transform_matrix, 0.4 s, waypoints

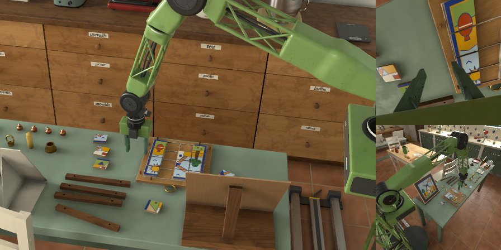R 891 -78 44, -1 0 -100, -100 -3 1, 59. Base. Camera 410 1330 1262, 16 -79 -59, -97 -24 5
matrix: 0.033 -0.999 -0.010 0.891 -0.999 -0.033 -0.002 -0.078 0.002 0.010 -1.000 0.044; gripper: 0.059
base: 0.000 0.000 0.000

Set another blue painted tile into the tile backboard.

matrix: -0.017 -1.000 -0.003 1.028 -1.000 0.017 -0.003 -0.077 0.003 0.003 -1.000 0.033
